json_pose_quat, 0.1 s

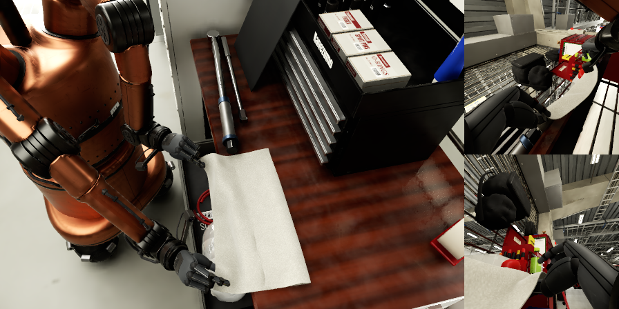R 733 -186 723, 96 24 -12, 24 -54 80, 21, tips 13 15 104, 13 62 105, 5 36 61, -8 34 55. L 533 11 724, 90 13 -41, -43 21 -88, 0, tips 6 -40 103, 15 -41 105, 5 -38 53, -8 -37 47. Camera 854 -364 1417, -32 51 -80, 84 54 1
{"right": {"position": [0.733, -0.186, 0.723], "rotation": [0.227, 0.621, 0.420, 0.622], "gripper": 0.021, "thumb": [0.013, 0.015, 0.104], "index": [0.013, 0.062, 0.105], "middle": [0.005, 0.036, 0.061], "ring": [-0.008, 0.034, 0.055]}, "left": {"position": [0.533, 0.011, 0.724], "rotation": [0.454, -0.555, 0.630, -0.297], "gripper": 0.000, "thumb": [0.006, -0.040, 0.103], "index": [0.015, -0.041, 0.105], "middle": [0.005, -0.038, 0.053], "ring": [-0.008, -0.037, 0.047]}}

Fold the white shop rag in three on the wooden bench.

{"right": {"position": [0.733, -0.184, 0.722], "rotation": [0.231, 0.619, 0.430, 0.616], "gripper": 0.017, "thumb": [0.013, 0.019, 0.104], "index": [0.013, 0.058, 0.105], "middle": [0.004, 0.036, 0.063], "ring": [-0.009, 0.034, 0.056]}, "left": {"thumb": [0.014, -0.050, 0.100], "index": [0.017, -0.030, 0.100]}}
